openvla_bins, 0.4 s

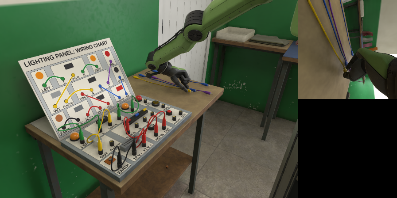R 187 -49 1141, 56 83 -5, 61 -37 70, 0, tips 14 37 124, 16 58 127, 7 45 63, -10 42 56. Camera 1332, 1 -88 -47

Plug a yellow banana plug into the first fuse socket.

127 118 124 127 135 127 0 128 125 129 127 131 130 128 128 128 128 128 128
